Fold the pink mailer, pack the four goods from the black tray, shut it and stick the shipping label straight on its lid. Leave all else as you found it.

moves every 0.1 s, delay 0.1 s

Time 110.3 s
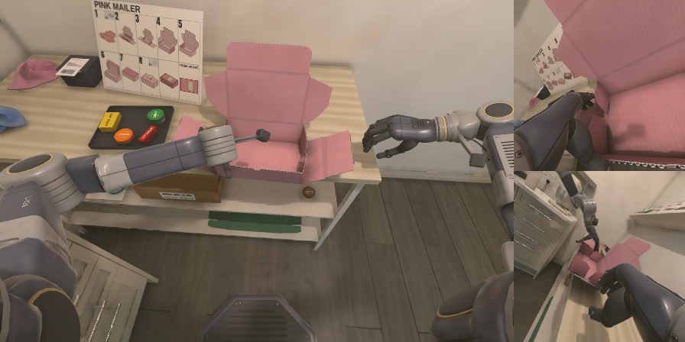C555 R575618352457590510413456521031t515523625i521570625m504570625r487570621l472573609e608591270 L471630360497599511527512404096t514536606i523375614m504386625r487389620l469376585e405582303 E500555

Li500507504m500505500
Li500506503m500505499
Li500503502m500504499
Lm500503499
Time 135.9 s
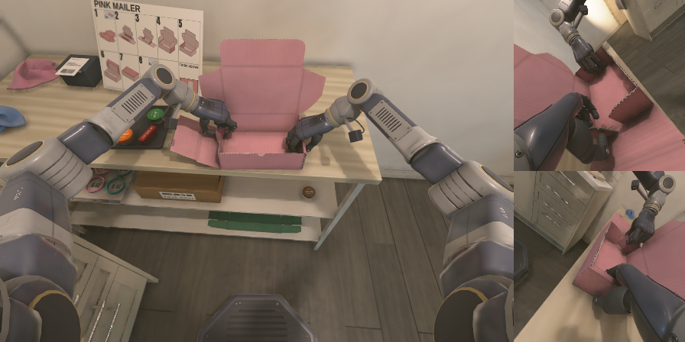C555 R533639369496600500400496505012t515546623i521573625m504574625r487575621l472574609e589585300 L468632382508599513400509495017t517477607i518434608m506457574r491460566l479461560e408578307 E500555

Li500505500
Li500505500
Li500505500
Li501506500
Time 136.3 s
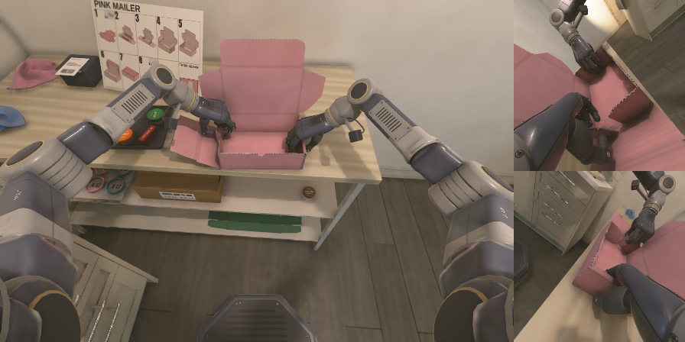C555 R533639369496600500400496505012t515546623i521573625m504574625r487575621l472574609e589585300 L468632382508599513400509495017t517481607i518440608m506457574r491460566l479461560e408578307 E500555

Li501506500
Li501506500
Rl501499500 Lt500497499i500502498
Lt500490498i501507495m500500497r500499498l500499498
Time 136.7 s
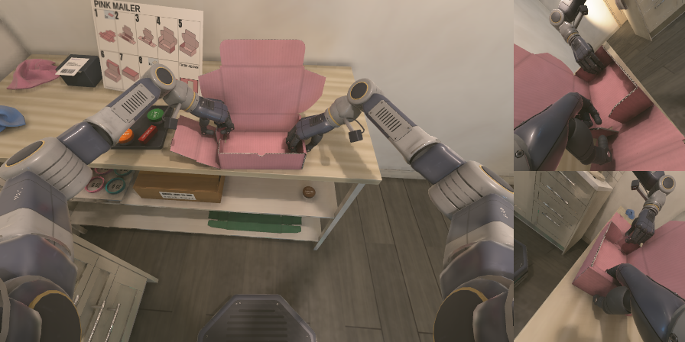C555 R533639369496600500400496505012t515546623i521573625m504574625r487575621l472574609e589585300 L468632382508599513400509495014t517481607i519447609m506457574r491460566l479461560e408578307 E500555

Lt501483495i502512491r500500497l501500497
Lt502481494i503515490m500500497l501500497
Lt502483494i503512493m500500497r500500497l501499497
Lt503482492i503514491m500500497r500500497l501500497
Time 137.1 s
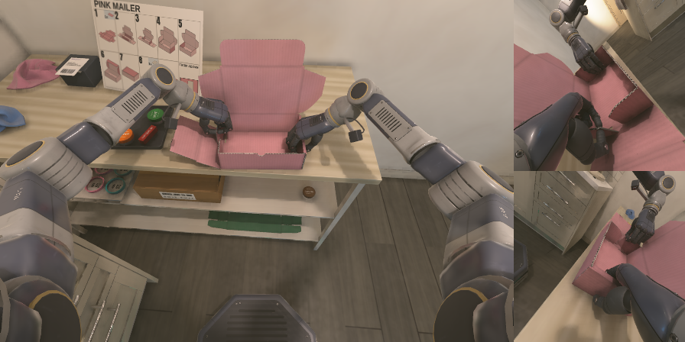C555 R533639369496600501400496505012t515546623i521573625m504574625r487575621l473574609e589585300 L468632382508599513400508495000t517470606i520454604m506456572r491460563l479461557e408577307 E500555

Rl499500500 L499501500500500500500i503515489m500500497l500500498
L499502500m500500497r499500497l500500498
Lt503485489m500500497l500500498
hold
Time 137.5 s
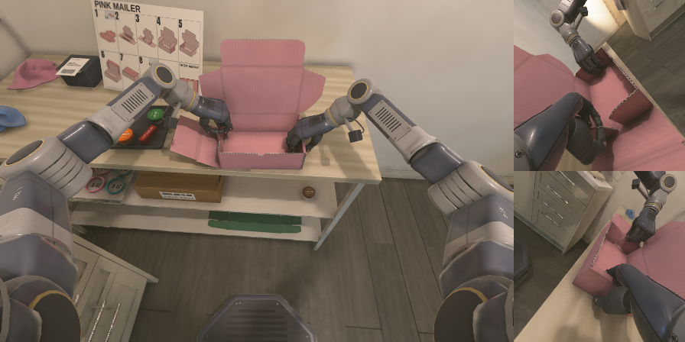C555 R533639370496600501400496505012t515546623i521573625m504574625r487575621l472574609e589585300 L468632383508599513400508496000t516467608i520453606m506456568r490460559l479460554e408577308 E500555

Lm500500497r500499498l500499498
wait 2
Li504516487m500499498r500499499l500499499
L501503500e502497502
Rl501499500 L502503500e503497503
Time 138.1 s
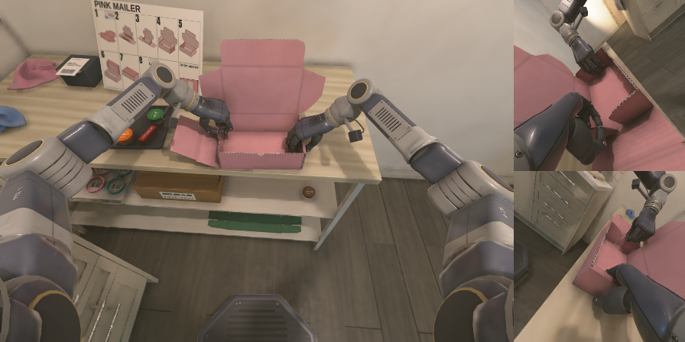C555 R533639370496600501400496505012t515546623i521573625m504574625r487575621l472574609e589585300 L468632383508599513400508496000t516467608i520452606m507456564r490459557l478459552e408577308 E500555

L503503500r500498499
L504503499
L503505497
Rl499500500 L502506496
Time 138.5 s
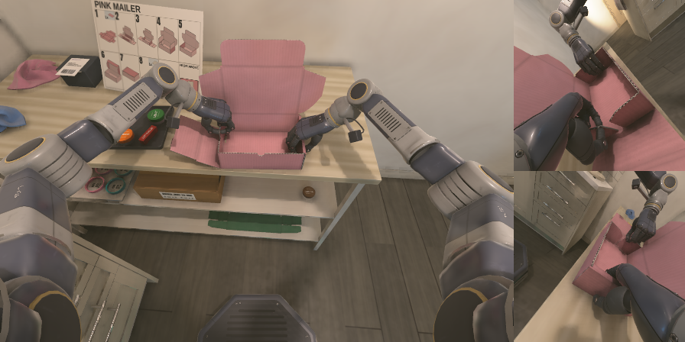C555 R533639370496600501400496505012t515546623i521573625m504574625r487575621l473574609e588585300 L470632383508599513400508496000t517467607i520453606m507455563r490457556l478459551e409576308 E500555

L500507495
L500506495
L500504497
Rl500499500
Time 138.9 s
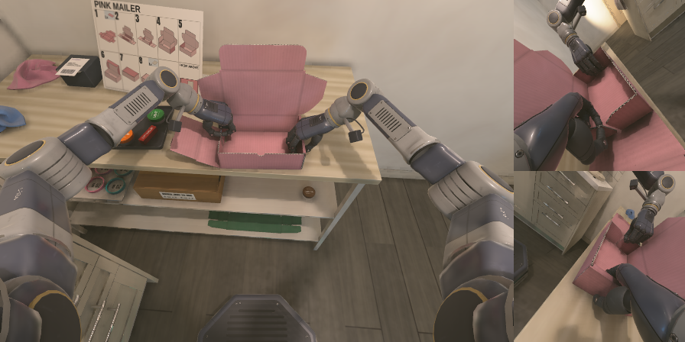C555 R533639370496600500400496505011t515547623i521573625m504574625r487575621l472574609e589585300 L470633381508599513400508496000t517466607i520453606m507455563r490457556l478459551e408578307 E500555

Lt501487491
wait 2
Rt501506498i499496499r500499500 Lt501491494i503512491
Rt502516493i499491498m500496499r501498500l500499500 Lt500497498i501504497
Rt504526486i499485496m501492497r501496500l500498500 Lt500501500i500499500
Ri500485496 Lt500503500i500498501
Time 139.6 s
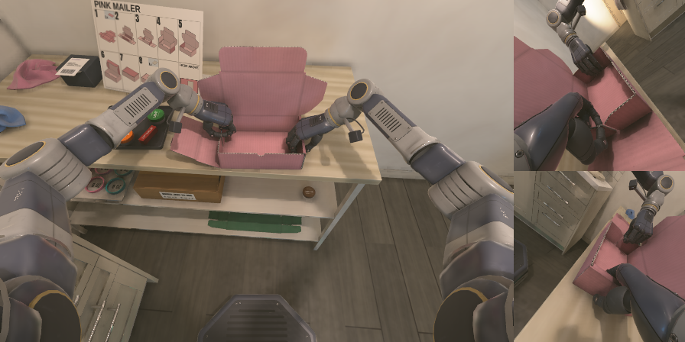C555 R533639369497600500400497505006t515550622i521570625m504572624r488573621l472573609e589585300 L470634381508599513400509495000t517466607i520452606m507455563r490457556l478459551e408578307 E500555

Rt503522488m500495499r500496500l501497500 Lt500504500i499497501
Rr500496499l501497500 Lt500505501i499495501m500500501
Ri499486496 Lt500511500i498483500m500501505r500501502l501502503
Rr500496499l500498500 Lt498514501i497478500m500501504r500502506l501502505
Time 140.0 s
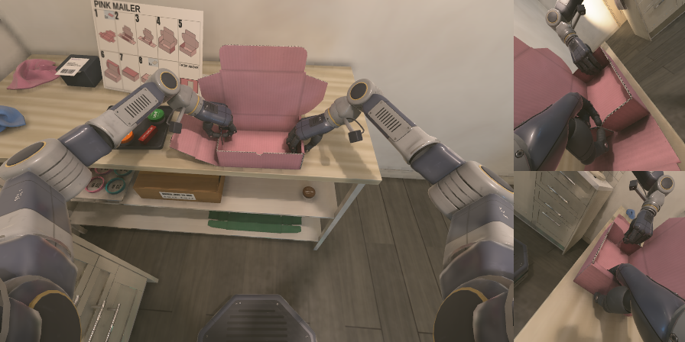C555 R533639369497600501400497505004t516551622i521570624m504571624r488571621l473571609e589585300 L470634381508599512400508495003t517470607i519449607m507455563r490457556l478459551e408578307 E500555

Rr500497500 Lt498515508i497479503m500501507r500502505l500501504
Lt497511505i497483503m500500506r500503504l500501502
Lt499505501m500500506r500502503l500500502
Rt502521489r500496499l500501500 Lt500501496r500501503
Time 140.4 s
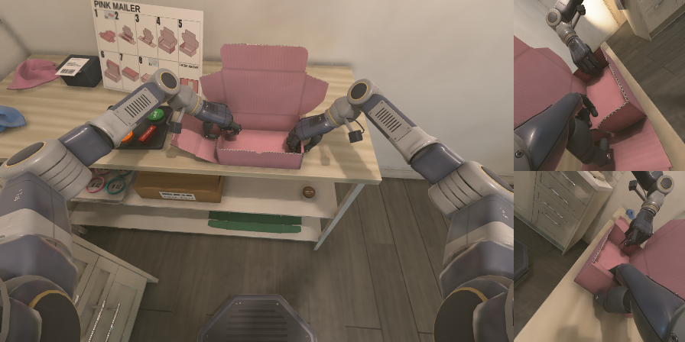C555 R533639369496600500400496505004t516551622i520570624m504570624r488570621l472570609e589585300 L470634381508599512400508495031t515486613i516425610m507456570r490459561l478460555e408578307 E500555

hold
Lr500500502l500500502
L500497499m500500501r500500502
Rl500499500 L500490498
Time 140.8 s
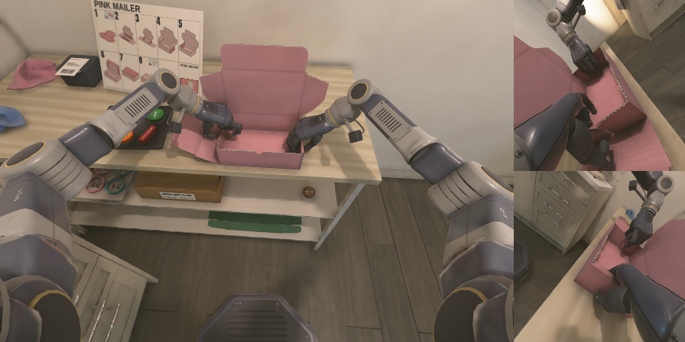C555 R533639369496600500400496505004t516551622i520570624m504570624r488570621l472571609e589585300 L470634381508599512400508495034t515487609i515420610m507456574r490461564l478461558e408578307 E500555

L501480498r500499501l501500501
L505470495500499498500l501500501
L510465491500497495500
L517464484500494491500e485496492
